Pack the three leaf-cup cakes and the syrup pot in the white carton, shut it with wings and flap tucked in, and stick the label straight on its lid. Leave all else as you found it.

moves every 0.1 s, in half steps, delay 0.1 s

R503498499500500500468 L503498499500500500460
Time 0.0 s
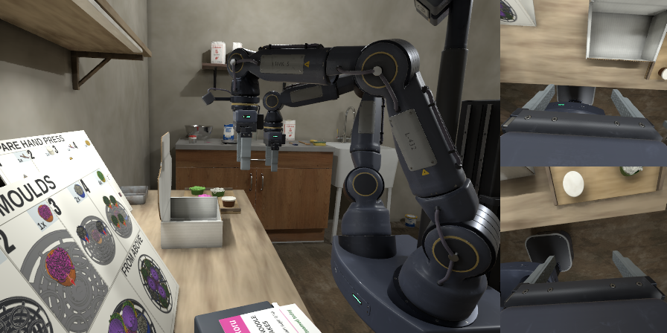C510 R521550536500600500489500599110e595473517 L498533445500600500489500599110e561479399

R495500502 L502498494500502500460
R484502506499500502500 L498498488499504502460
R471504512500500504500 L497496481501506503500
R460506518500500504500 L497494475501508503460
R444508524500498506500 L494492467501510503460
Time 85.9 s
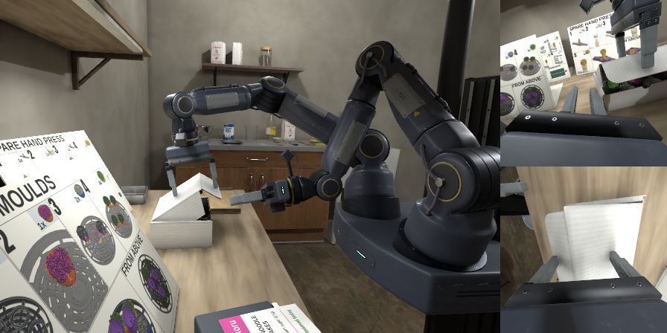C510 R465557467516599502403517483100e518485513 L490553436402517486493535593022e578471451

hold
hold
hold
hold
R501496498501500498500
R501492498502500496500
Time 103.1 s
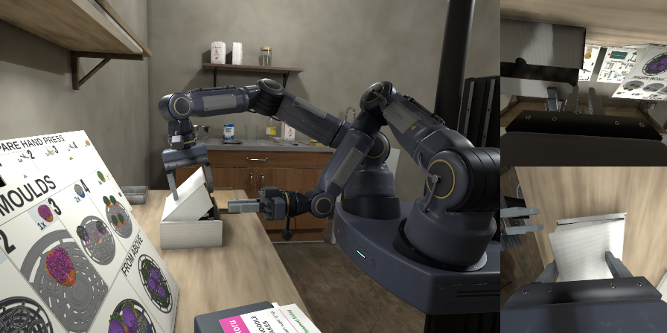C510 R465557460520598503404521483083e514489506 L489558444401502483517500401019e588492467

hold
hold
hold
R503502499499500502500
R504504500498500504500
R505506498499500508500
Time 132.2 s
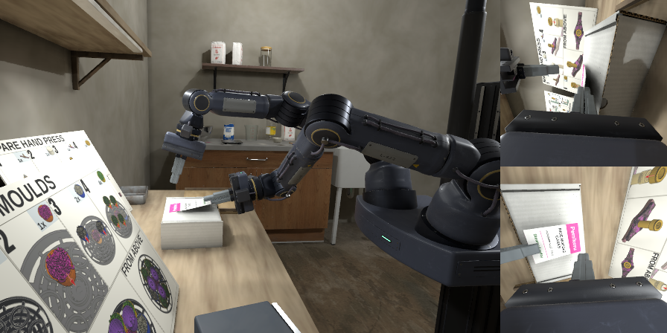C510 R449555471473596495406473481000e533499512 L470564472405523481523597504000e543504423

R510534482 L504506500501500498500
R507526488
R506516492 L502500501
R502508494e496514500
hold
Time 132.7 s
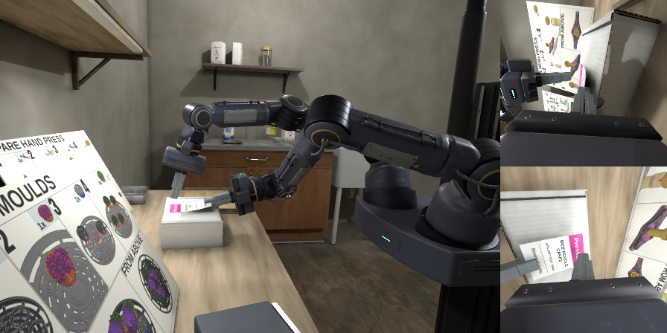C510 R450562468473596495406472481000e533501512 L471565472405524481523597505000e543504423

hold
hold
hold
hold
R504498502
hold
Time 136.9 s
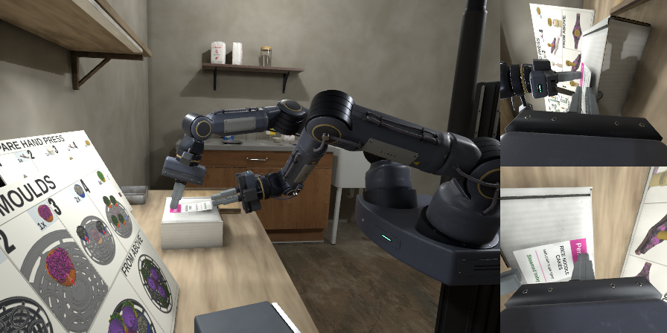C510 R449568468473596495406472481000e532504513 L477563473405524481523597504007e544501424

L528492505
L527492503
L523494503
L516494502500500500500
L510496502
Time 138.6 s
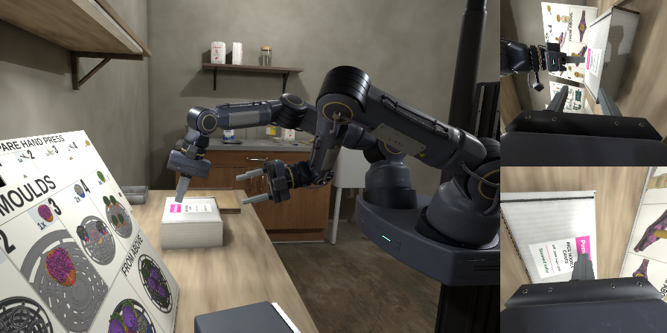C510 R454563468473596495406472481000e534497518 L497553462405524482524597504073e549488411

R526506506 L527482420500498500530
R520512504 L524484428e525474441
R512516503 L520488437
R506516500 L516490446
R504512502 L514490456
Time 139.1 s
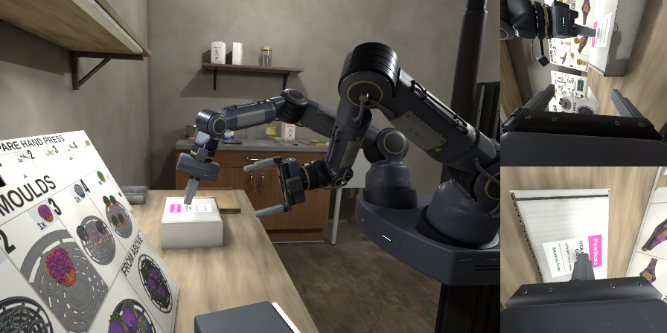C510 R459566469473596495406472481000e535495522 L503549443405525481524597505110e556481397

R502510501 L511494468
R503508499 L507494477
L505496489
L502498494
hold
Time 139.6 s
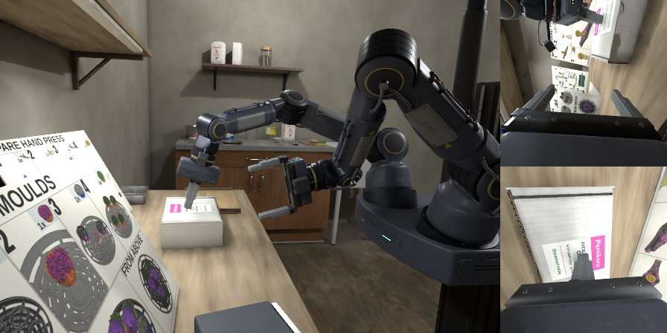C510 R459568469473596495406472481000e534496522 L505548437405525481524597505110e558478393

hold
R503496499
R504490500
R506480500
R511476500
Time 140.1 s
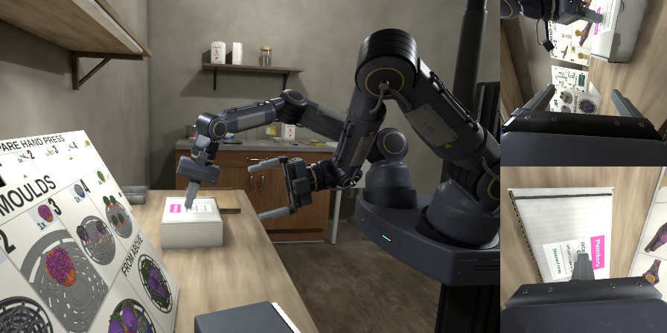C510 R459567469473596495406473481000e535495522 L504548437405525481524597505110e558478393

R517480501
R524488504
R527494507
R530498506e508490523
R530502506
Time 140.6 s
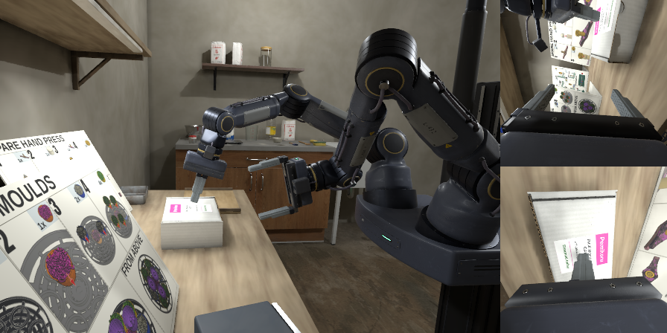C510 R465564470473596495406472481000e537490526 L505548437405525481524597505110e558478393

R528504505
R522510505
R514514504
R506516500
R504514500
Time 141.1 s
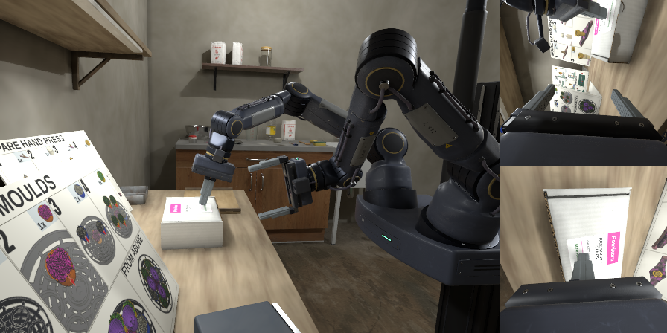C510 R469567471473596495406472481000e538489528 L504548437405525481524597505110e558478393

R502510501
R502506501
R502504501
hold
hold
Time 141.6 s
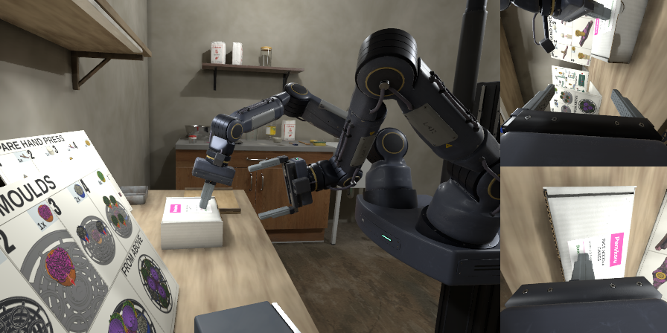C510 R469569471473596495406472481000e538490528 L505548437405525481524597505110e558478393

hold
R500484500
R500464500
R503440499
R504432502
R504452502
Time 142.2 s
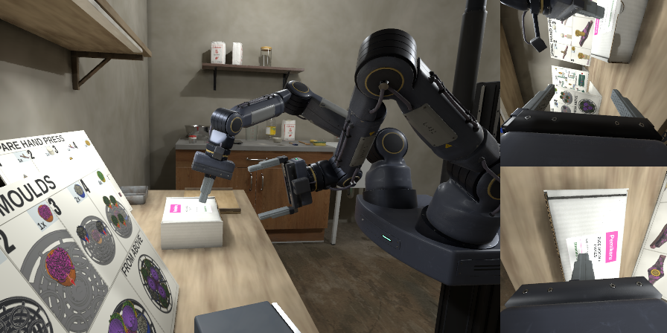C510 R469561471473596495406472481000e540485529 L504548437405525481524597505110e558478393

hold
hold
hold
R508470516500500500540
R517446533500500500540
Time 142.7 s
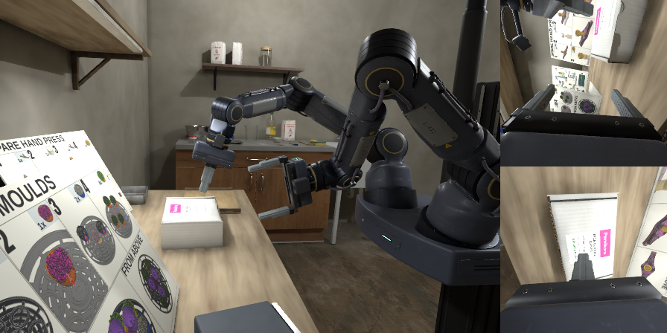C510 R470555472473596495406473481000e541484529 L504548437405525481524597505110e558478393

R523444553500500500540
R528464562500500500540e532476554
R532478570500500500540
R534482570500500500540
R534482570500500500540
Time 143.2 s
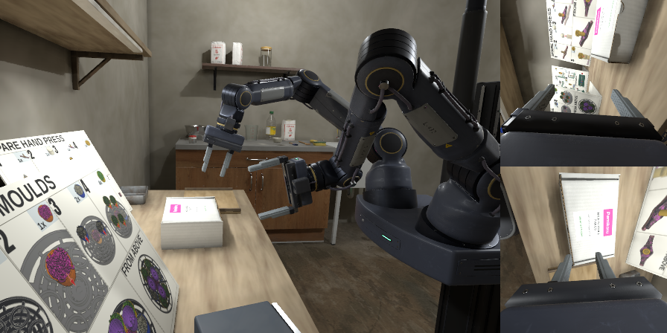C510 R476546489473596495406472481059e551475543 L504548437405525481524597504110e558478393

R534482570500500500540
R534484570500500500536
R536484574
R536484576
R531484571
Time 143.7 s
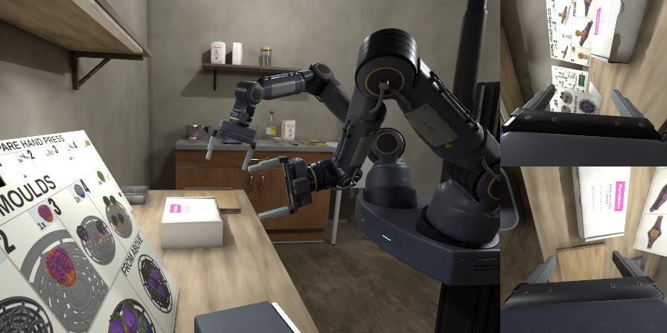C510 R485542507472596495406472481110e564468554 L504548437405525481524597504110e558478393

R528486568
R526488558e537492526
R522490546
R519490538
R514490528
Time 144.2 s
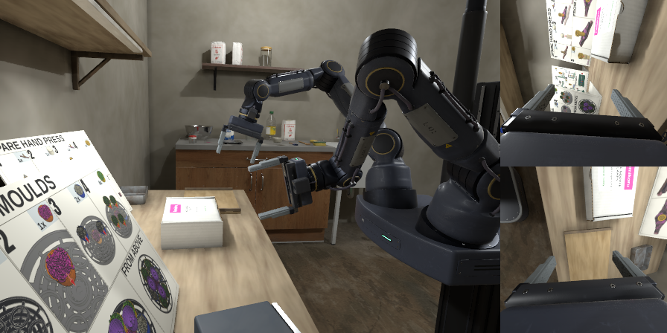C510 R490539522472596495406472481110e575465560 L504548437405525481524597504110e558478393

R512494518
hold
hold
hold
hold
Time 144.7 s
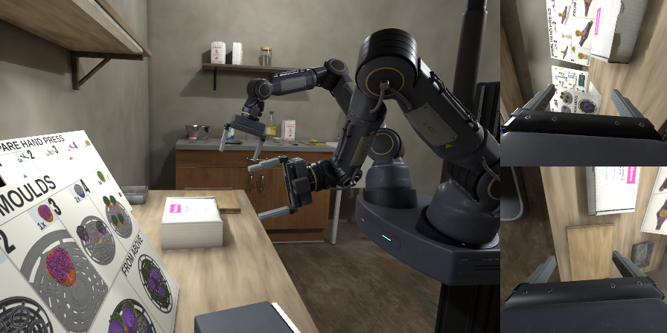C510 R491538524473596495406472481110e577464561 L504548437405525481524597504110e558478393

hold
hold
hold
hold
hold
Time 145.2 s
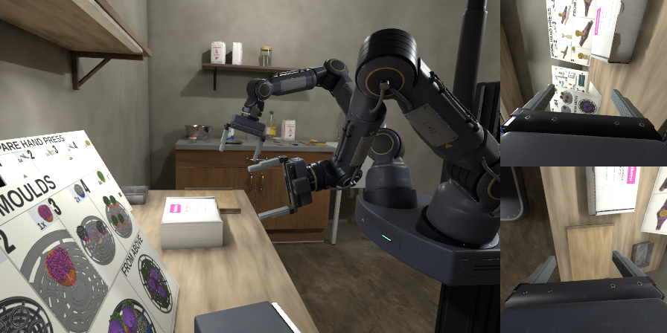C510 R491538524473596495406472481110e577464561 L504548437405525481524597504110e558478393

done
